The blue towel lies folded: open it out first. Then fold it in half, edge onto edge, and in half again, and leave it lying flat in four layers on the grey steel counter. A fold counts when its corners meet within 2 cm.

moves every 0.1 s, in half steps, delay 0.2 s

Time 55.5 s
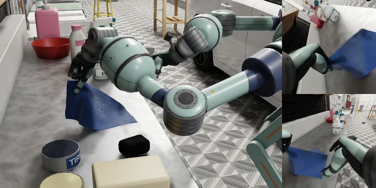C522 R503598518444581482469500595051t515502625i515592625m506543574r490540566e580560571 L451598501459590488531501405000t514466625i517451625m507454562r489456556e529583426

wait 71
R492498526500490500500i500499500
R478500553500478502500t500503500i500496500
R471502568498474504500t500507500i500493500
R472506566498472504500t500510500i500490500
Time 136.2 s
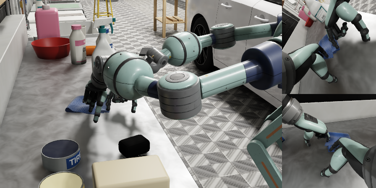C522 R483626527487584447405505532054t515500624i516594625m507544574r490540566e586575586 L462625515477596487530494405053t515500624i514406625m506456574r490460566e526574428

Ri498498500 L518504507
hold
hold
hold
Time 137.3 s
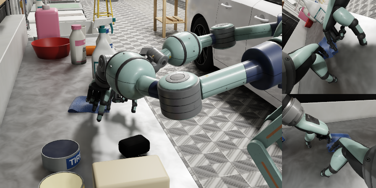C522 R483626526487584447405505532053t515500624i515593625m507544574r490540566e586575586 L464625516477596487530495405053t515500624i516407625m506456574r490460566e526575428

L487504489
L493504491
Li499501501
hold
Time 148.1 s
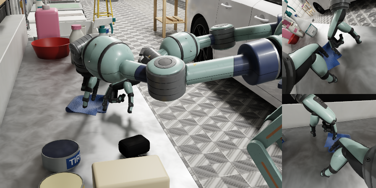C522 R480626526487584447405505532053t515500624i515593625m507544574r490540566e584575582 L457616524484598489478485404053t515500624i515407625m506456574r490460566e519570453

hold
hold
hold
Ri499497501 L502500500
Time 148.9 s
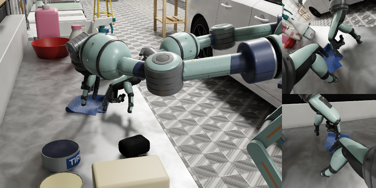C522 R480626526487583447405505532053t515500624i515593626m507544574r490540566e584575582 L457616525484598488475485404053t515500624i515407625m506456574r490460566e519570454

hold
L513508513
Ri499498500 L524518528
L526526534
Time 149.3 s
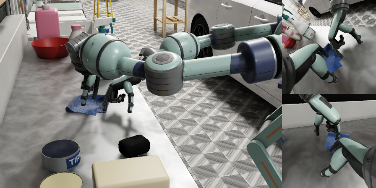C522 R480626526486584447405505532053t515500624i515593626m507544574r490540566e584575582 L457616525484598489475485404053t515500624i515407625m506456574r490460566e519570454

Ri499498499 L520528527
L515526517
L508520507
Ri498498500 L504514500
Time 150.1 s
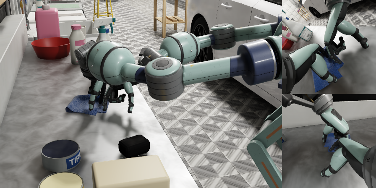C522 R480626526487584447405505532054t515500624i515594625m507544574r490540566e584575582 L462624533484598489475486404052t515500624i515408626m506456574r490460566e519574457

L507508513e497492546
Ri498496501 L509506513i501494499e497500548
L509506515
Li501492499
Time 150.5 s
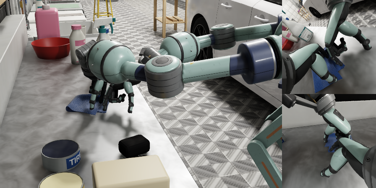C522 R480626526487584447405505532054t515500624i515594625m507544574r490540566e584575582 L463623535484598489475486404051t515500624i515412626m506456574r490460566e519573458

Li500491499
Ri499497500 Li500490499
Li500490498
Li500490498
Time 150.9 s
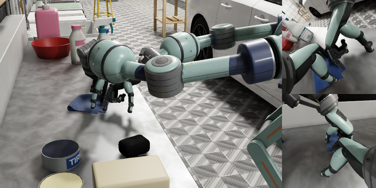C522 R480626526486584447405505532053t515500624i514593626m507544574r490540566e584575582 L463623536484598489475486404052t515500624i515410626m506456574r490460566e519573459

Ri500497500 Li501491498
Li501493499
hold
Li501496500
hold
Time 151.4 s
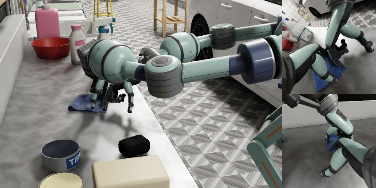C522 R480626526486584447405505532053t515500624i515593625m507544574r490540566e584575582 L463624537484598490476486404055t515500624i515404625m506456574r490460566e519573459

L504506500i501497500
Ri499497501 L504506502i501498500
L504506504
L503506508i501498500
L503506510
L503506510
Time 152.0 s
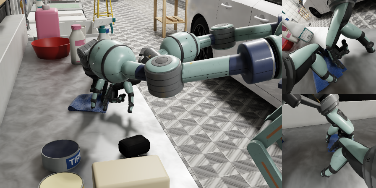C522 R480626526486584447405505532053t515500624i515593626m507544574r490540566e584575582 L463623538485598490476486404053t515500624i515407626m506456574r490460566e519573460

L503506508
L504506504i500494498
hold
L504506500i499493498
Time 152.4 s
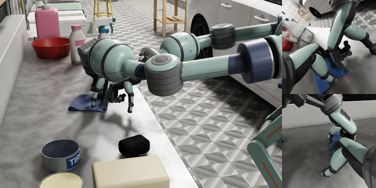C522 R480626526486584447405505532053t515500624i515593626m507544574r490540566e584575582 L463623540485598489475486404052t515500624i516409626m506456574r490460566e519573462

hold
hold
hold
Li500494500
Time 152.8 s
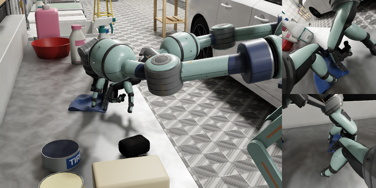C522 R480626526486584447405505532053t515500624i515593626m507544574r490540566e584575582 L463624540485598489475486404053t515500624i515407625m506456574r490460566e519573462

Ri500497500
L502498498
L504494500
Ri499497500 L512492507
L519494513i500499500
L521496513i500503500
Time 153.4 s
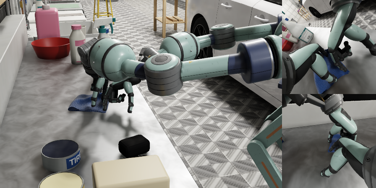C522 R480626526486584447405505532053t515500624i516593625m507544574r490540566e584575582 L463623540485598489475485404056t515500624i515402625m506456574r490460566e519573462

L521500513i500505500
L521502513
L519504513i500502500
Ri498498500 L512506507
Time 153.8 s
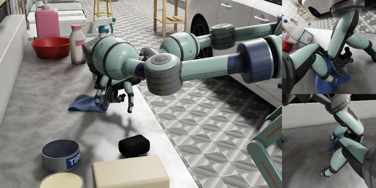C522 R480626526487584447405505532053t515500624i516593625m507544574r490540566e584575582 L467623543484598489475485404054t515500624i515405625m506456574r490460566e519573462

L506508500
hold
Ri498498500 L502506496
hold
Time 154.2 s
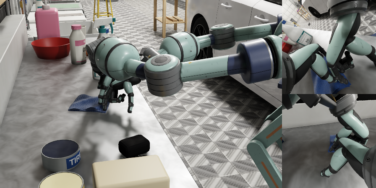C522 R480626526487584447405505532053t515500624i515593625m507544574r490540566e584575582 L469624545484598489475485404053t515500624i514407625m506456574r490460566e519574463

Lt501500500i501500501
hold
R508504499
R508494499 Li501499500
R512484499i499498501
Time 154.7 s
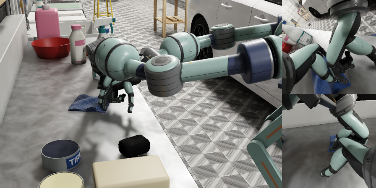C522 R480626526487584447405505532053t515500624i515593625m507544574r490540566e584575582 L469624545484598489475486404053t515500624i515407626m506456574r490460566e519574463

R522476497
R534472498i501501500
R544474503
R550476505i501502500e516504537 L504506496i501498500
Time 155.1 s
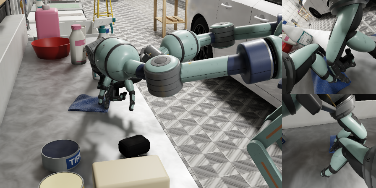C522 R483623526488584447405506532053t515500624i514592626m507544574r490540566e585573586 L469624545485598490475486404053t515500624i515407626m506456574r490460566e519574463

R552480507 Li500498500
R548486507
R530492506 Li500498499
hold
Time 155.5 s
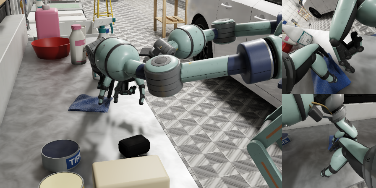C522 R493618527487584447406506532054t515500624i515594626m507544574r490540566e589572596 L469624545485598490475486404053t515500624i515407626m506456574r490460566e519574462

R504500498
hold
L504502496i501499500
L504490496
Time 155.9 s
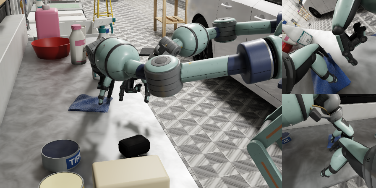C522 R495618528488584447405506532054t515500624i515594626m507544574r490540566e590571597 L469624545485598489475486404053t515500624i515406625m506456574r490460566e519574462

L502478496498500502500
L499466492500494504500
L493458485500490506500i500501500
L482454477501486508500i499501500
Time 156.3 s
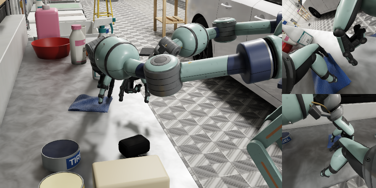C522 R495618528488584447405507532054t515500624i515594626m507544574r490540566e590571597 L469621545484598489476485404054t515500624i516406625m506456574r490460566e519573461

L474454470501482510500
L468458466501478510500e498478502
L464462466501478510500e498476506
R504498498 L460468465501478510500
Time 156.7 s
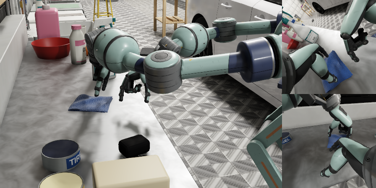C522 R495618528488584447405507532054t515500624i515594626m507544574r490540566e590572597 L463612540479597487488484402053t515500624i515407625m506456574r490460566e518568456

L464474468499482510500
L481486481500490506500
L497494492
hold
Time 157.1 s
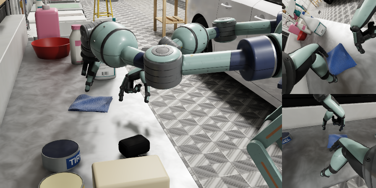C522 R495618528488584447405507532054t515500624i515594626m507544574r490540566e590571597 L455606534475595484503484401053t515500624i515407625m506456574r490460566e518565453

hold
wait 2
L506498496
hold
L506496496
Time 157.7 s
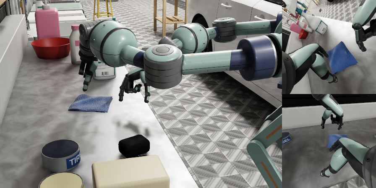C522 R495618528488584447405507532054t515500624i515594626m507544574r490540566e590571597 L455606533475595484504484401053t515500624i515407625m506456574r490460566e518565453

hold
hold
L504500504
R498498498 L496508526500500502500
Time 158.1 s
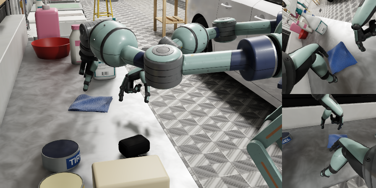C522 R495618528488584447405507532054t515500624i515594626m507544574r490540566e590571597 L455606533475595484504484401053t515500624i515407625m506456574r490460566e518565453

R492500497 L487520549500500504500
R486500499 L484528561500500504500
R478500499 L486532557500500504500
R466498496 L491538544500502506500
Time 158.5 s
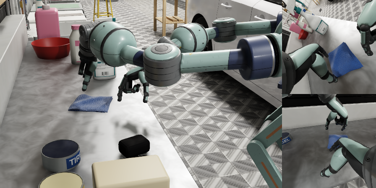C522 R493618527488584447405507532054t515500624i515594626m507544574r490540566e589571596 L452609540474595484504484401053t515500624i515407625m506456574r490460566e518565459

R456498493 L496544528499502508500
R454502495 L501540512
R458510495 L504530502
R472518498 L506526496
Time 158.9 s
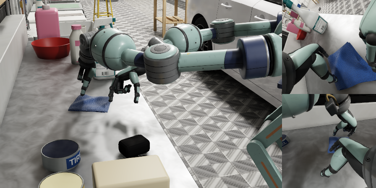C522 R484618527488584447405507532054t515500624i515594626m507544574r490540566e586571589 L449618549470594484504484401053t515500624i515407625m506456574r490460566e519568471

R488522499 L506522496
R500522498 L506516496
R506520498 L508506497
R508518499
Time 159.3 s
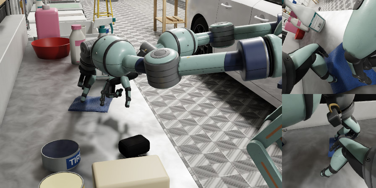C522 R478622527488584447405507532054t515500624i515594626m507544574r490540566e584573580 L449624550470594484504484401053t515500624i515407625m506456574r490460566e519572472

R506516498 Li501499501
R506510498
R510506497 Li502500501
R512504495i499499499 Li502499500
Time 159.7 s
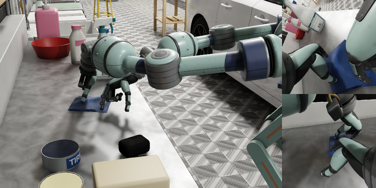C522 R478626527487584447405506532054t515500624i516594626m507544574r490540566e584575579 L449624550469594484504485401053t516500624i514407626m506456574r490460566e519572472

R513504493
R515504491 Li502499500
R515502491i499497500
R512502495i499496501 Li502499500
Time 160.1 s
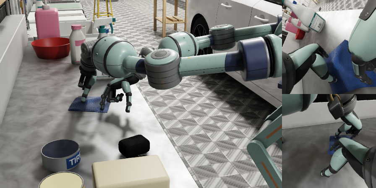C522 R479626526487584447405505532055t515500624i516596625m507544574r490540566e584575580 L449624550469594485504485401053t516500624i514407626m506456574r490460566e519572472

Ri499495501 Li502499500
Ri499494501
hold
R508502497i499493501
R508490497 Li502498500
R510478497 L504500496
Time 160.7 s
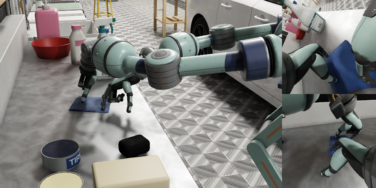C522 R479626526487584447405505532054t515500624i515595625m507544574r490540566e584575581 L449624550469594485504485401053t516500624i515407626m506456574r490460566e519572472

R520470501i499496501 L506490496
R534468506i500502500 L506476496
R545466513i501504500 L507456490500500498500
R553466518 L509444483500500496500i499501500
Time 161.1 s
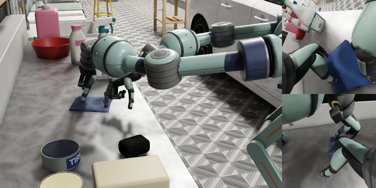C522 R482621526488584447405506532051t515500624i514589626m507544574r490540566e585572585 L449622549470594484504484401054t516500624i517406626m506456574r490460566e519571472

R553468522 L512444465500498496500i498501500
R547472523 L515446451500498496500e497476484
R538482525 L514452439500498494500
R531488522 L514460439
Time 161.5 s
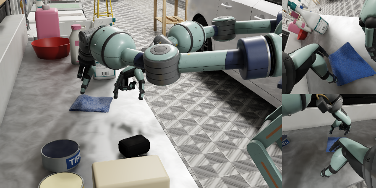C522 R492615531487584447406506532053t515500624i515593626m507544574r490540566e590569597 L451611543472595484504485401053t515500624i515406626m506456574r490460566e518567465

R521492513 L511476461
L507490484500500498500
L504498498
R502500498
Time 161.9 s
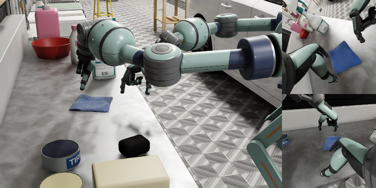C522 R496613534488584447405506532053t515500624i515593626m507544574r490540566e592568602 L452606535475595484504485401053t515500624i515406626m506456574r490460566e518565457

hold
hold
hold
hold
hold
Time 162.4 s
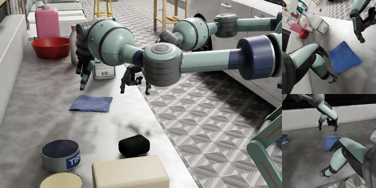C522 R496613534488584447405507532053t515500624i515593626m507544574r490540566e592568602 L452606535475595484504485401053t515500624i515406626m506456574r490460566e518565457

R526478500t500497500i500503500 L512482475t499502500i500498500
R550454501t500494500i500507500 L519466451t499506500i500495500
R562440502t500491500i500509499 L522456437t500509499i500492499
R564438500t500491499i500509498 L522456439t500510498i500491498
R564440502 L520456439t500507499
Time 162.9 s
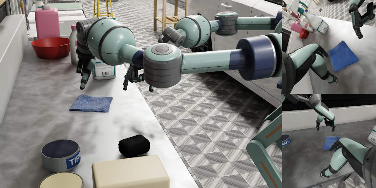C522 R500609535488584447405506532058t515497624i515597626m507544574r490540566e594566606 L453603530475595484504484401057t515502624i515404626m506456574r490460566e518564451

R562442502t500497499 L518458439i500496499
R562442502 L520458437
R560444502 L522460441
R540462501 L515472461
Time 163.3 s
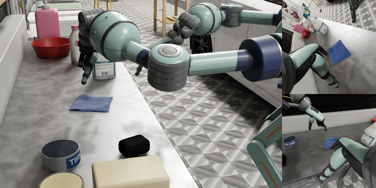C522 R513596535487584447406506532071t515489623i515605624m507544574r490540566e600559613 L457594517474595484504485401071t515512623i515395624m506456574r490460566e521561439

hold
hold
hold
hold
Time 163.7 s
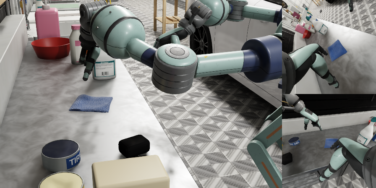C522 R521588536488584447405506532072t515488623i515605624m507544574r490540566e603554617 L460588509475595484504485401072t515512623i515394624m506456574r490460566e523560433

hold
L506494496e493496522
L506496496
hold
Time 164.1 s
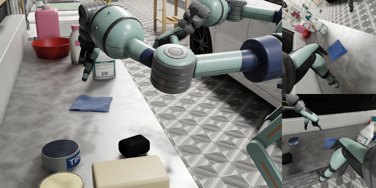C522 R521588536488584447405507532072t515488623i515605624m507544574r490540566e603554617 L459588509475595484504484401072t515512623i515394624m506456574r490460566e523559432

hold
hold
hold
hold
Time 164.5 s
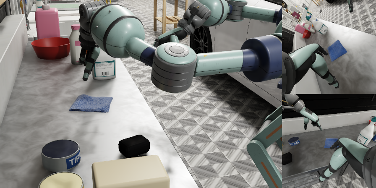C522 R521588536488584447405507532072t515488623i515605624m507544574r490540566e603554617 L459588509475595484504484401072t515512623i515394624m506456574r490460566e523559432

hold
hold
hold
hold
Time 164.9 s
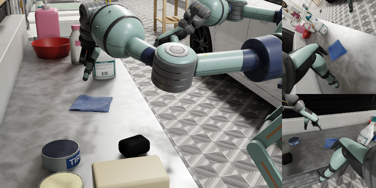C522 R521588536488584447405507532072t515488623i515605624m507544574r490540566e603554617 L460588509475595484504484401072t515512623i515394624m506456574r490460566e523559432

hold
hold
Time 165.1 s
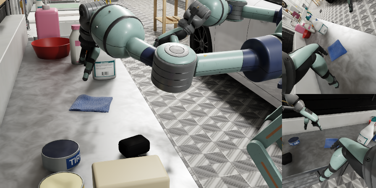C522 R521588536488584447405507532072t515488623i515605624m507544574r490540566e603554617 L459588509475595484504484401072t515512623i515394624m506456574r490460566e523559432

hold
hold
hold
hold
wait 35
done
